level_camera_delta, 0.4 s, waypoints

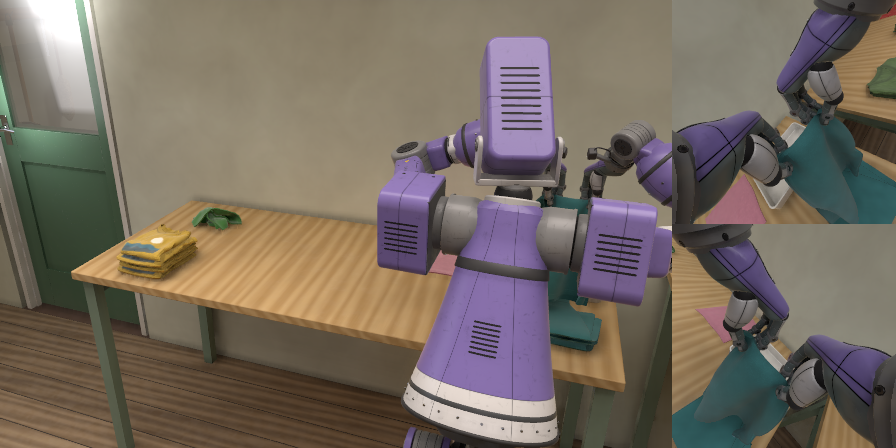R 623 530 1333, -5 100 0, 4 0 100, 2, tips 16 42 122, 22 59 125, 4 59 125, -13 56 122. L 541 533 1370, 4 100 -4, -72 0 -69, 5, tips 17 -42 122, 22 -62 125, 4 -62 125, -13 -58 122. Base. Camera 879, -1 39 92, 100 1 0

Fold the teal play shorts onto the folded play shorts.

R500499500500500500498t501512495i499489496m500496498r500502500 L500500500500500500495t501489496i499510497m499503499r500500499 B500500500
